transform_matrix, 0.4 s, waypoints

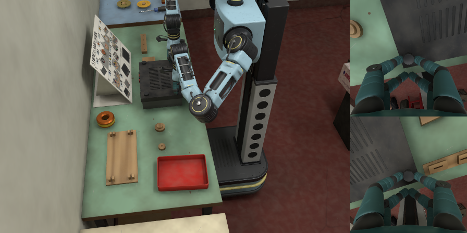R 308 -127 919, 0 0 -100, -35 -94 0, 19, tips 19 -17 131, 19 18 130, -19 7 127, -19 -7 127. L 306 109 919, 0 0 -100, -25 -97 0, 19, tips 19 17 131, 19 -17 131, -19 -8 127, -19 7 127. Base. Camera 413 1321 2030, -4 -68 -73, -99 10 -4
right matrix: 0.938 -0.348 0.000 0.308 -0.348 -0.938 0.004 -0.127 -0.001 -0.004 -1.000 0.919; gripper: 0.019; thumb: 0.019 -0.017 0.131; index: 0.019 0.018 0.130; middle: -0.019 0.007 0.127; ring: -0.019 -0.007 0.127
left matrix: 0.967 -0.253 0.000 0.306 -0.253 -0.967 -0.001 0.109 0.000 0.001 -1.000 0.919; gripper: 0.019; thumb: 0.019 0.017 0.131; index: 0.019 -0.017 0.131; middle: -0.019 -0.008 0.127; ring: -0.019 0.007 0.127
base: 0.000 0.000 0.000

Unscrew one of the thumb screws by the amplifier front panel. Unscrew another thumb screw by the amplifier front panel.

right matrix: 0.818 -0.575 0.000 0.311 -0.575 -0.818 0.004 -0.122 -0.003 -0.003 -1.000 0.918; gripper: 0.028; thumb: 0.019 -0.023 0.131; index: 0.019 0.024 0.131; middle: -0.019 0.012 0.128; ring: -0.019 -0.012 0.128
left matrix: 0.873 -0.488 -0.002 0.308 -0.488 -0.873 -0.001 0.113 -0.001 0.002 -1.000 0.919; gripper: 0.028; thumb: 0.018 0.023 0.131; index: 0.019 -0.023 0.131; middle: -0.019 -0.014 0.127; ring: -0.019 0.013 0.127
